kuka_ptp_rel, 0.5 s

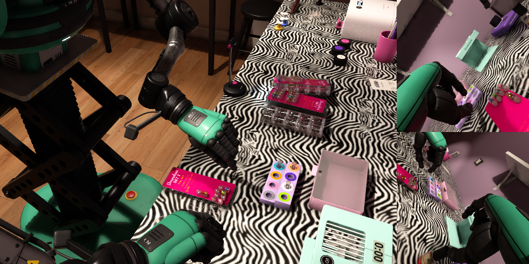R joints -59 116 28 83 26 45 36, 558 -319 115, 48 32 -82, 24 85 47, 40, tips 15 9 125, 15 84 126, 6 43 74, -10 40 66, -22 40 60. L joints 48 17 -79 101 -25 -67 60, 517 -87 69, 59 5 -80, -74 43 -52, 6, tips 15 -32 124, 15 -62 125, 6 -44 74, -10 -40 66, -22 -39 59. Torso joints 230. Camera 658 -595 614, -28 70 -66, 93 37 0

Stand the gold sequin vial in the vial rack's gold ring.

R: PTP_REL {A1 -0.08, A2 0.03, A3 0.03, A4 -0.04, A5 0.04, A6 0.01, A7 -0.04}
R: GRIP(39.3)
L: PTP_REL {A1 4.71, A2 0.48, A3 -7.60, A4 1.23, A5 1.38, A6 4.07, A7 -12.19}
L: GRIP(5.6)
